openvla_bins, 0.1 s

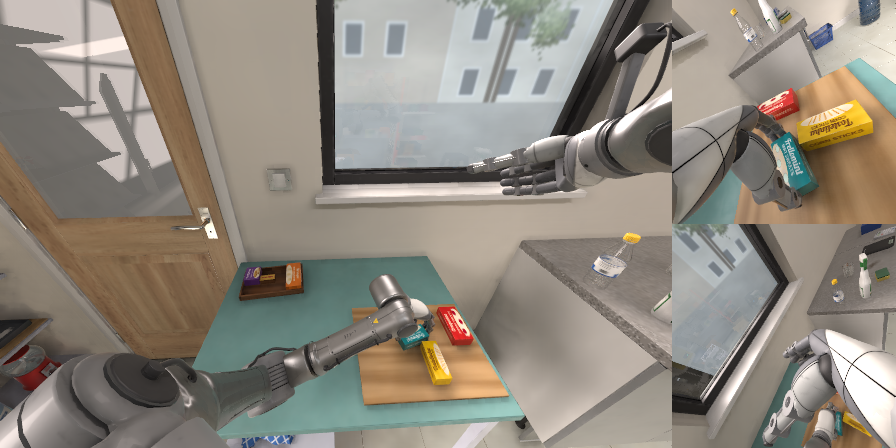R 280 -94 397, -53 -1 85, 85 7 53, 104, tips 9 -10 133, 25 112 135, 7 113 135, -11 113 131. L 238 337 692, 1 85 52, -94 19 -29, 83, tips 11 -2 134, 26 -101 135, 7 -101 135, -11 -44 66. Base. Camera 692, 0 -85 -52

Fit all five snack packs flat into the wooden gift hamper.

128 128 128 128 128 128 255 128 128 128 128 128 128 128 128 128 128 128 128 128 123 125 128 128 128 166 128 128 128 128 128 128 128 128 128 128 128 127 128 128 128
